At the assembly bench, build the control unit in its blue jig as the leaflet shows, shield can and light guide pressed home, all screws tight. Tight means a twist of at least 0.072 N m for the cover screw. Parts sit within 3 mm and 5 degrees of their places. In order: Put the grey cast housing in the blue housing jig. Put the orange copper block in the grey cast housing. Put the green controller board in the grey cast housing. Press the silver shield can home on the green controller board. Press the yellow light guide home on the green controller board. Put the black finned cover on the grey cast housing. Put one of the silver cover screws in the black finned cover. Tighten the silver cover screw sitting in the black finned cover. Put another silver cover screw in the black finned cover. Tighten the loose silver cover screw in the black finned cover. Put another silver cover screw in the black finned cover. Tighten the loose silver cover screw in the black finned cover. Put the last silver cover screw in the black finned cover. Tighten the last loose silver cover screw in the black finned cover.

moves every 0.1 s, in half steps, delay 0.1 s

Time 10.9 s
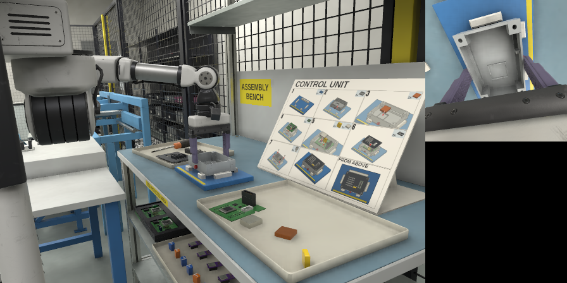C512 R498563482500600500410500456090e408493483

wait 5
R500496502
R500492502
R500490500
R498492498
hold
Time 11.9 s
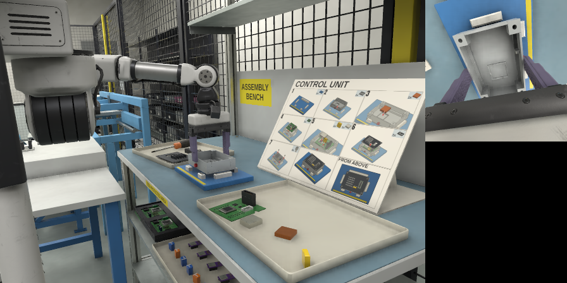C512 R498561482500600500410500456090e408493482

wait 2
R500500500
R500504500
R500508500
R500508500
R500508500
